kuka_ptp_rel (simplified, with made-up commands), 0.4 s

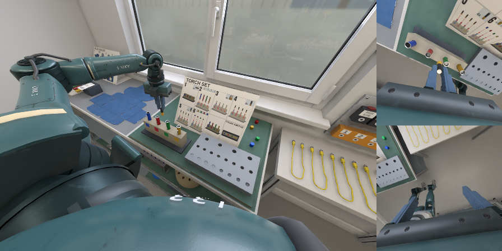R joints -13 131 37 95 -48 101 -153, 380 -336 499, 0 0 -100, 0 -100 0, 110. L joints 111 80 -113 98 -86 88 -142, 409 461 232, -1 -1 -100, 36 -93 0, 13. Torso joints 458. Base. Head 38 44. Camera 94 50 590, 57 44 -70, 61 -79 0

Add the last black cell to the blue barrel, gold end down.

L: PTP_REL {A1 -2.09, A2 3.70, A3 1.88, A4 -11.96, A5 -1.21, A6 0.52, A7 -15.29}
L: GRIP(8.8)
